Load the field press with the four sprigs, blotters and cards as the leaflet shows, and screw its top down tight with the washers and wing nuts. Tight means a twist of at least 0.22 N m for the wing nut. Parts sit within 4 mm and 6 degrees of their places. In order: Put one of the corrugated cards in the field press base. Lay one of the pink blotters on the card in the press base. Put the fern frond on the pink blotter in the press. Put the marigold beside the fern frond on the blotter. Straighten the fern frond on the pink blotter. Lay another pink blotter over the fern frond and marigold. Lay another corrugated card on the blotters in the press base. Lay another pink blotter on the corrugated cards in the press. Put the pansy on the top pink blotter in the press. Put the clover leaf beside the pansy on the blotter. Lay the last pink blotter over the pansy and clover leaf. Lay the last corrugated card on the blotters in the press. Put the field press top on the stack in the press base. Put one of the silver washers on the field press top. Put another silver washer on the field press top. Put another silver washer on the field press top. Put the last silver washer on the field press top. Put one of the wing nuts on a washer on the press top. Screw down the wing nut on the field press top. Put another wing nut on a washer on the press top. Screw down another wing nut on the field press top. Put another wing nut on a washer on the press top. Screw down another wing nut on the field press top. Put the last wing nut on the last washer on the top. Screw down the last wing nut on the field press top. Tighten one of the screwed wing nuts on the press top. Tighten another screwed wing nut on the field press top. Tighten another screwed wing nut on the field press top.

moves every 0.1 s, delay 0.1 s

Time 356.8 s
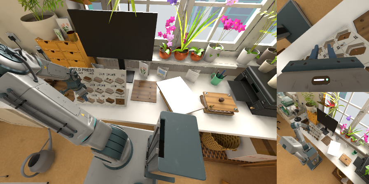C553 R399662357500600498421501562030e415541298 E420553

R429506509500504501500
R431510517500505501500
R436517528500507501500
R444522537501508501500
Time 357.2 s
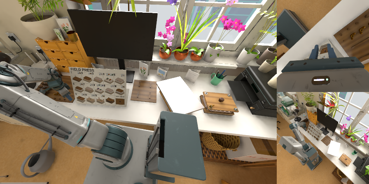C553 R366665362499600498426501567030e398560300 E420553

R452527545501508501500
R460528549500508501500
R472524543500507501500
R484517532500505501500
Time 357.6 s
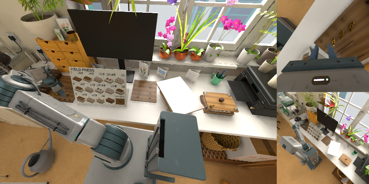C553 R348674377499600498433501574030e392579311 E420553

R493508517501503501500
R499503508
hold
hold
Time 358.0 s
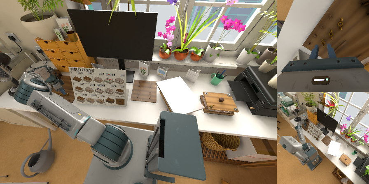C553 R344679385499600498437501578030e391589318 E420553

hold
hold
R500507501
R500515501500499500500
